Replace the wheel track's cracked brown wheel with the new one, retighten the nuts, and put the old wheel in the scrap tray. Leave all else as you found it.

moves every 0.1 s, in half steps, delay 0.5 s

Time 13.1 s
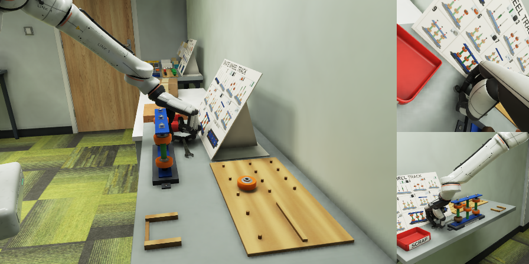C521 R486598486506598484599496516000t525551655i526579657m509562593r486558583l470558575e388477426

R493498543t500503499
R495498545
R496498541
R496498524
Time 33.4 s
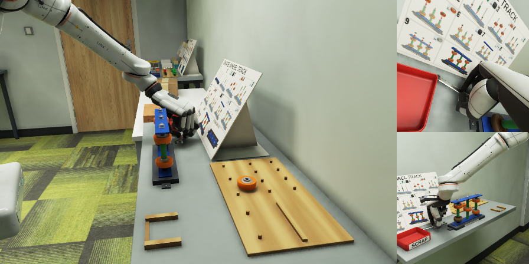C521 R484595491505600499599495485000t524552654i526580657m509563592r486559582l469558574e387477428

hold
R502494493
R506488488
R505480491
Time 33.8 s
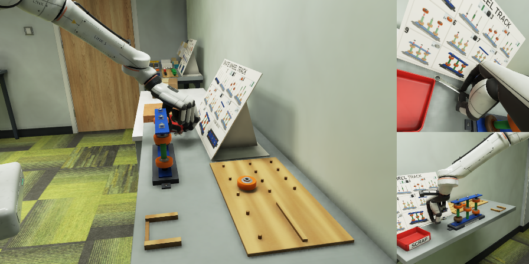C521 R484589491505600499599495485000t525552655i526580657m509564591r485560581l469558574e385475426

R503472495
R503466498
R502466496
R503466498
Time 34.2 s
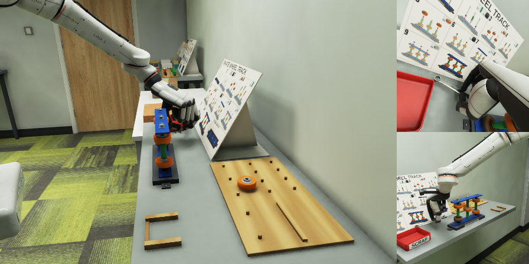C521 R484588490505600499599495485000t525552655i526580657m509564591r485560581l469558574e385475426

R503468498
R500480497
R500494497
hold
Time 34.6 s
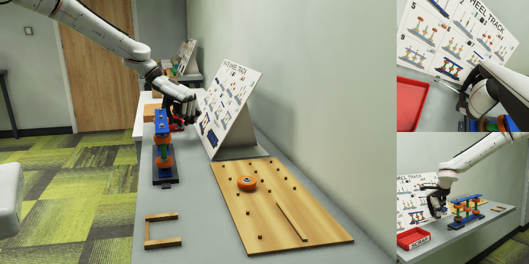C521 R485582489505600499599495485000t525552655i526580657m509564591r485560581l469558574e384474424

hold
hold
R499480498502496499500
R499460498502492499500
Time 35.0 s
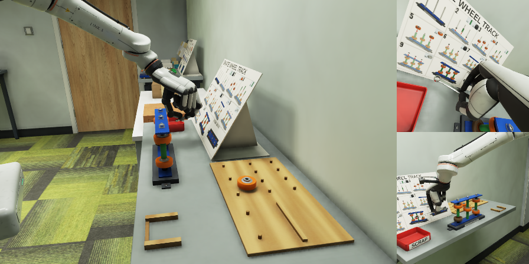C521 R486576489505600499599495485000t525552655i526580657m509564591r485560581l469558574e382473422

R499440498500488500500
R499430498500486500500
R499422496500484500500
R500420490501484502500
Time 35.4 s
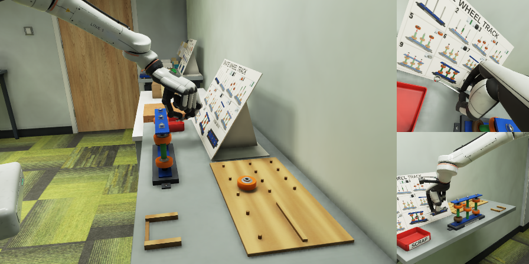C521 R486577489505600499599495485000t525552655i526580657m509564591r485560581l469558574e383473422

R500432474501484502500
R503450455500486500500
R505472432500490500500
R509486414501492502500
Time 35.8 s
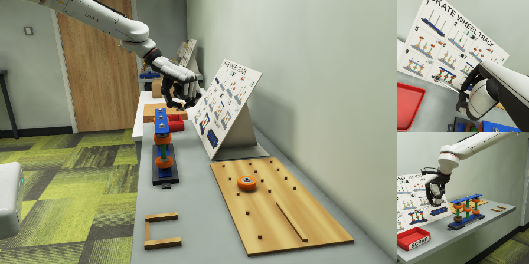C521 R486565489506600500600494493000t525552655i526580657m509564591r485560581l469558574e379470418

R509496401501492502500
R508498397500492500500
R507498395500494500500
R509498394501494502500
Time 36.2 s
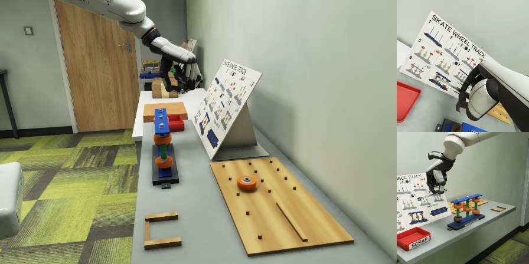C521 R486551484506600500600494506000t525552655i526580657m509564591r485560581l469558574e374467411

R509500394501492502500
R508500397503492500500
R506502394503492500500
R506502394504490502500
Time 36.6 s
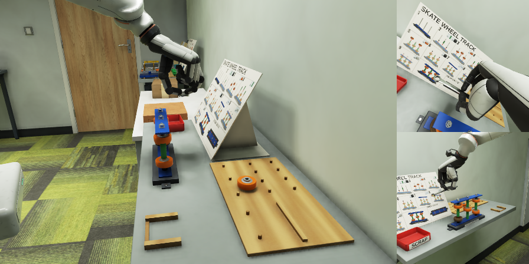C521 R488550464505600500599495512000t525552655i526580657m509564591r485560581l469558574e367464401

R504504395505490503500
R504504395505490503500
R504504395505490503500
R504504395505490503500
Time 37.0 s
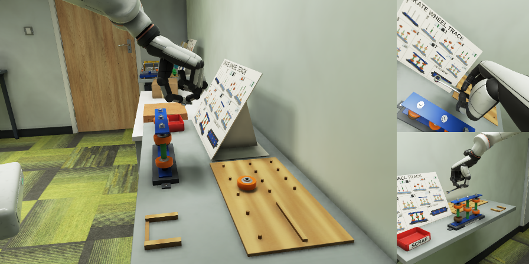C521 R490550441505600502598495518000t525552655i526580657m509564591r485560581l469558574e362462395

R503510394505488503500
R504514398505490503500
R498526400504492502500
R493542407504492502500
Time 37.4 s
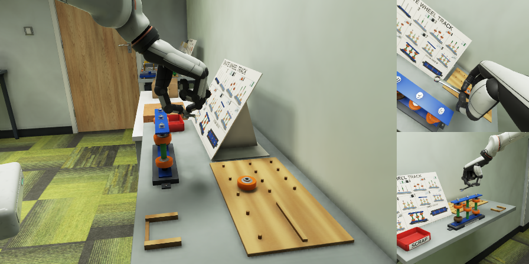C521 R492551418503600507597496525000t525552655i526580657m509564591r485560581l469558574e360462393

R487556419
R485568428501498502500
R482572441
R479574448
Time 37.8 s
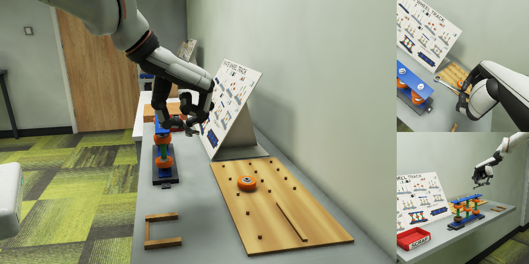C521 R493554392499599512594496534000t525552655i526580657m509564591r485560581l469558574e368463388

R479572453
R480570455
R483564462
R488554471
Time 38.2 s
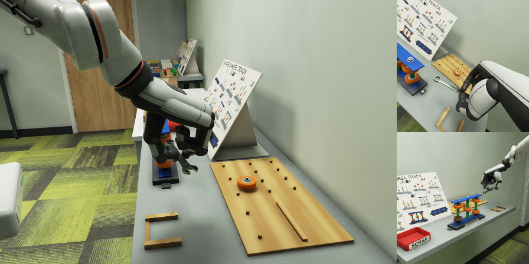C521 R491565377498599514593496537000t525552655i526580657m509564591r485560581l469558574e374465384

R492544483
R496536495
R497528500
R497522502
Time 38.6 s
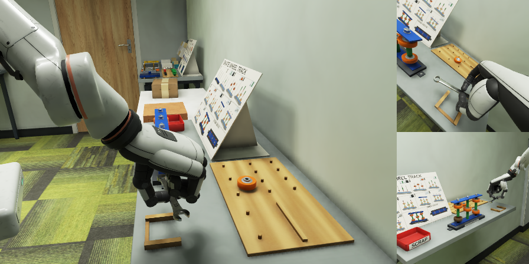C521 R487582365498599514593497537000t525552655i526580657m509564591r485560581l469558574e380467378

R498510501
R498502501
hold
Rt499504499
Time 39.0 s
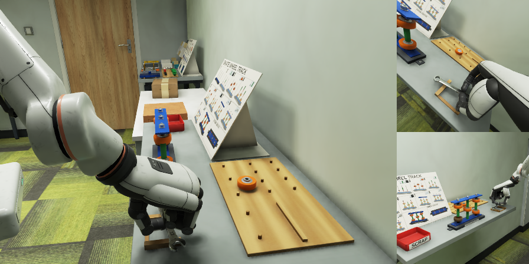C521 R485592361498599514593497537000t525552655i526580657m509564591r485560581l469558574e385470374

R498502501500498500500t499503499
R498500501t500501500i500499500
Rt500499500i500501500
Rt500498500i500502500
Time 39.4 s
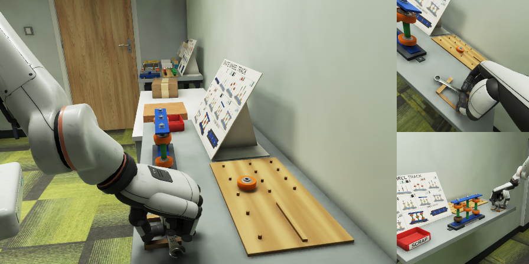C521 R485595361498599514593497537000t525552655i526580657m509564591r485560581l469558574e386471374

Rt500497500i500502500
Rt500497500i499503500
Rt500495500i499506500m500499502r500499502l500499502
Rt500495500i499507500m500499507r501497504
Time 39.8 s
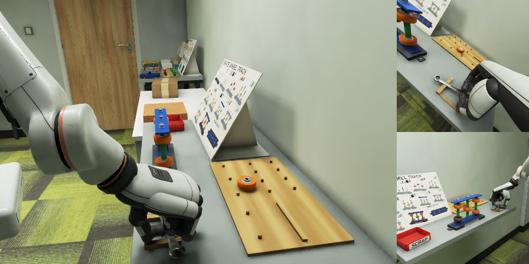C521 R485595361498599514593497538000t525552655i526580657m509564591r485560581l469558574e386471374

Rm500499510r501496505l502496505
Rm500500508r500496505l501498507
Rm500499505r500498504
Rm500500503r500500503l500501504
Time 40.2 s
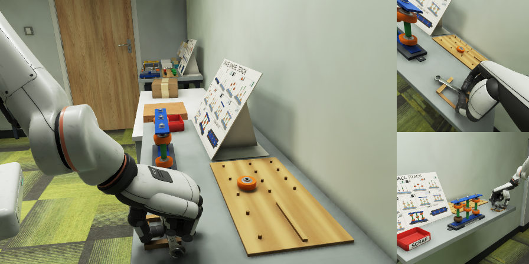C521 R485596361498599514593497538003t525548655i526583657m509564591r485560581l469558574e386471374

Rm500500503r500500503l501500503
Rr500500502
R499494498r500501502
R499478498r500501502
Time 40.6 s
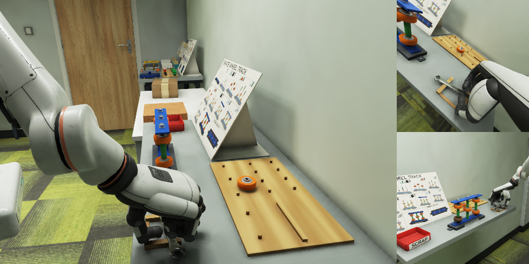C521 R485596361498599514593497538010t525544655i525589657m509562602r486555588l469555581e386471374

R500464500r500501502
R498456501
R498458501r500501501
R498476501
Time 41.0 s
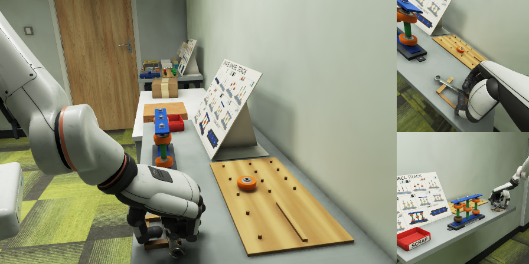C521 R485595361498599514593497538010t525544655i525589657m509562605r486555592l470555584e386471374

hold
R498500501
hold
hold
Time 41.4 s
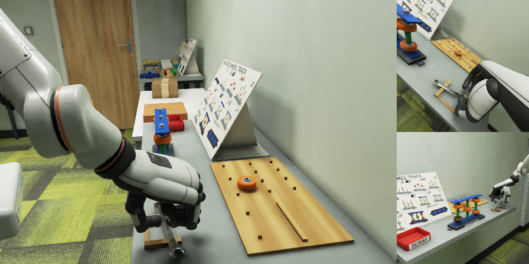C521 R485588361498599514593497538010t525544655i525589657m509562605r486556593l470555585e383469375

hold
R500498503
hold
hold
R498500501
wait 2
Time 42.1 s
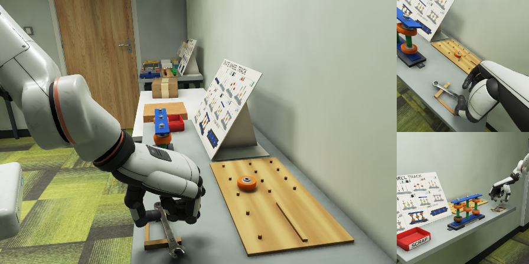C521 R485586361498599514593497538010t525544655i525589657m509562605r486557594l470555585e382468376

Rt500499501i499502502m500500501
Rt500491510i498514514m499501516
Rt499471521i502535522m498513545
Rt500454520i507548516m496560566
Rt498454508i506537504m499579551
Rt498472499i507519498m502568521
Rt498488497i504507498m503531501
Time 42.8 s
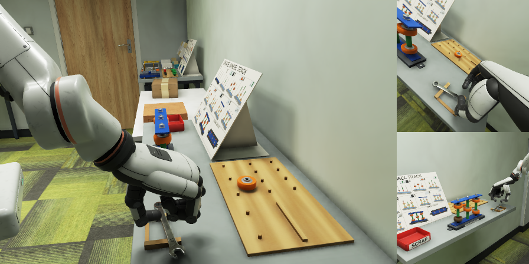C521 R485586361498599514593497538012t525543656i524591659m509562606r486557594l470555585e382468376

Rm502511499
hold
R498492501500504500500t499506501i501492501m500493500
R498480501500512500500t499512501i500488501m500488500
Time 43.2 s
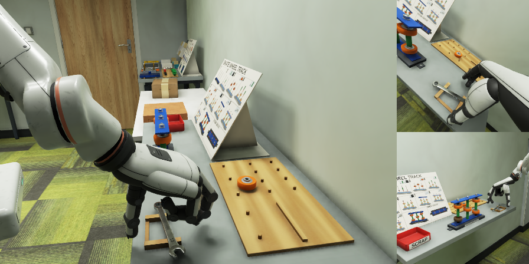C521 R485586361498599514593497538124t523491677i530643679m506630678r486557594l470555585e382468376

R497476502500524500500t500515501i500488500m500488500
R495484504497536500500t500512500i500489500m500488500
R495492504496546501500t500512500i500488500m500488500
R497496505496550501500t500512500i500488500m500488500
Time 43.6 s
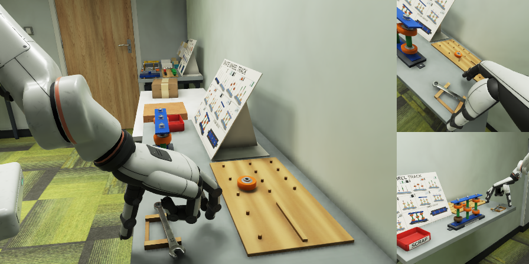C521 R485586361498599514593497537136t522485675i533648677m509649678r486557594l470555585e382468376

R497498505496546501500t500512500i500489500m500488500
R495498504496536501500t500511500i500488500m500488500
R497498502496528501500t500510500i500488500m500488500
R497498502496526501500t500510500i500488500m500488500
